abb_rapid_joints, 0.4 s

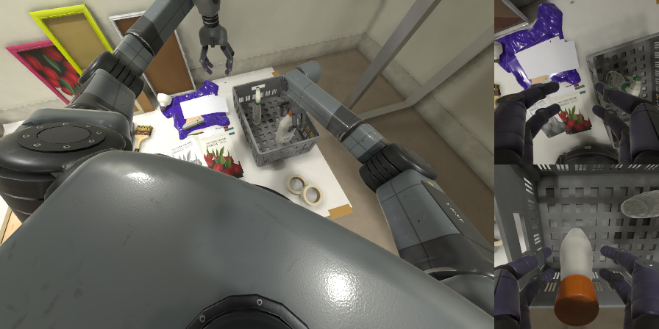R joints 60 3 -79 60 60 -83 10, 691 76 188, 0 0 -100, 70 71 0, 83, tips 22 -51 176, 22 51 176, -22 50 176, -22 -51 176. L joints 54 52 -39 61 -119 97 -66, 695 477 346, 0 0 -100, 44 -90 0, 59, tips 23 39 176, 22 -39 175, -22 -39 176, -22 39 176. Torso joints 80. Camera 100 27 879, 36 18 -92, 45 -89 0
T_ROB_R: MoveAbsJ [60.1,2.6,-78.8,59.6,59.6,-82.6,10.4], vmax, fine, tool0;
T_ROB_R: g_MoveTo 82.7;
T_ROB_R: Set_thumb [22.4,-51.3,175.7];
T_ROB_R: Set_index [22.1,50.6,175.7];
T_ROB_R: Set_middle [-22.1,50.5,175.8];
T_ROB_R: Set_ring [-22.1,-50.6,175.7];
T_ROB_L: MoveAbsJ [53.9,51.8,-38.7,61.1,-119.4,97.0,-66.2], vmax, fine, tool0;
T_ROB_L: g_MoveTo 59.0;
T_ROB_L: Set_thumb [22.6,38.9,176.1];
T_ROB_L: Set_index [22.1,-39.3,175.5];
T_ROB_L: Set_middle [-22.1,-39.2,176.1];
T_ROB_L: Set_ring [-22.1,39.1,175.7];
Set_torso [80.1];

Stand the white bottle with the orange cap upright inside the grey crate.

T_ROB_R: MoveAbsJ [65.0,6.3,-76.0,68.9,63.1,-90.7,13.8], vmax, fine, tool0;
T_ROB_R: g_MoveTo 95.2;
T_ROB_R: Set_thumb [22.4,-57.0,175.5];
T_ROB_R: Set_index [22.1,57.5,175.5];
T_ROB_R: Set_middle [-22.1,57.8,175.6];
T_ROB_R: Set_ring [-22.1,-57.5,175.4];
T_ROB_L: g_MoveTo 59.3;
T_ROB_L: Set_thumb [22.6,39.1,176.1];
T_ROB_L: Set_index [22.1,-38.8,175.6];
T_ROB_L: Set_middle [-22.1,-39.1,176.2];
T_ROB_L: Set_ring [-22.1,39.5,175.7];
